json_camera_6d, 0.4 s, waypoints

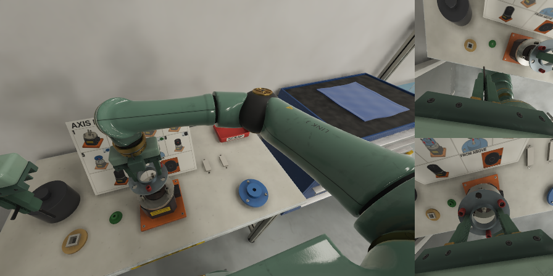R -177 105 474, 1 69 72, 95 -23 21, 58. L -348 132 315, 0 69 72, 95 -22 21, 4. Base. Camera 629, 0 -70 -72
{"right": {"position": [-0.177, 0.105, 0.474], "rotation": [-0.306, -0.687, 0.659, 0.952, -0.227, 0.206], "gripper": 0.058}, "left": {"position": [-0.348, 0.132, 0.315], "rotation": [-0.305, -0.689, 0.657, 0.952, -0.220, 0.212], "gripper": 0.004}, "base": [0.000, 0.000, 0.000]}

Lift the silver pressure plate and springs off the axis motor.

{"right": {"position": [-0.038, 0.089, 0.486], "rotation": [-0.306, -0.688, 0.658, 0.952, -0.226, 0.207], "gripper": 0.047}, "left": {"position": [-0.347, 0.132, 0.315], "rotation": [-0.305, -0.689, 0.657, 0.952, -0.220, 0.212], "gripper": 0.000}, "base": [0.000, 0.000, 0.000]}
